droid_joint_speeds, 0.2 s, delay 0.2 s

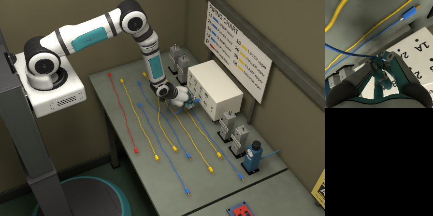R joints 9 69 101 -6 -35 2, 686 -83 66, 71 -5 -70, 70 -5 71, 18, tips 0 31 92, 9 -3 147, -1 -6 125, 7 -12 108, -9 -3 147. Torso joints 940. Base. Camera -77 -1137 1398, 34 60 -73, 87 -49 0

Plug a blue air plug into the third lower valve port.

[-0.01, 0.03, -0.11, 0.00, 0.08, 0.01, 0.83, 0.000, 0.000, 0.000, -0.006, 0.008, -0.002, 0.000, 0.000, 0.000, 0.000, 0.000, 0.000, 0.003, 0.005, -0.004, 0.000, 0.000, 0.000, 0.00]
